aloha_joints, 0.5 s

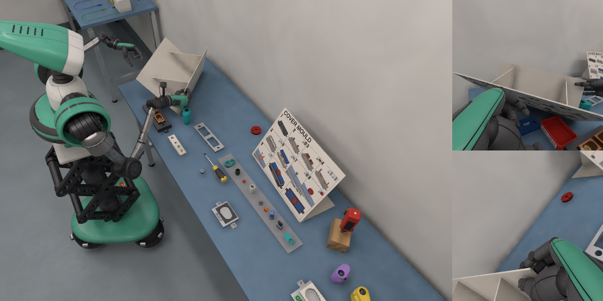R joints 19 12 -35 115 -16 -56 127, 562 2 161, 63 73 -24, 69 -68 -25, 0, tips 15 39 124, 26 50 125, 3 51 125, -12 52 121, -28 51 110. L joints -17 52 35 112 110 -64 -3, 421 330 193, 4 -75 -66, -97 14 -21, 30, tips 15 -16 124, 15 -78 126, 6 -43 74, -10 -40 66, -21 -39 60. Torso joints 254. Base. Camera 63 -1198 1237, 34 54 -77, 85 -52 1
[-0.291, 0.902, 0.606, 1.947, 1.925, -1.114, -0.059, 0.31, 0.015, -0.016, 0.124, 0.015, -0.078, 0.126, 0.006, -0.043, 0.074, -0.010, -0.040, 0.066, -0.021, -0.039, 0.060, 0.331, 0.217, -0.608, 2.010, -0.285, -0.979, 2.215, 0.00, 0.015, 0.039, 0.124, 0.026, 0.050, 0.125, 0.003, 0.051, 0.125, -0.012, 0.052, 0.121, -0.028, 0.051, 0.110, 0.254, 0.000, 0.000, 0.000]

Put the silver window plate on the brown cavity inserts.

[-0.218, 0.861, 0.631, 1.929, 1.937, -1.135, -0.294, 0.31, 0.015, -0.016, 0.124, 0.015, -0.078, 0.126, 0.006, -0.043, 0.074, -0.010, -0.040, 0.066, -0.021, -0.039, 0.059, 0.332, 0.214, -0.607, 2.010, -0.284, -0.984, 2.216, 0.00, 0.018, 0.068, 0.110, 0.019, 0.038, 0.119, 0.005, 0.044, 0.121, -0.012, 0.050, 0.120, -0.027, 0.047, 0.109, 0.254, 0.000, 0.000, 0.000]
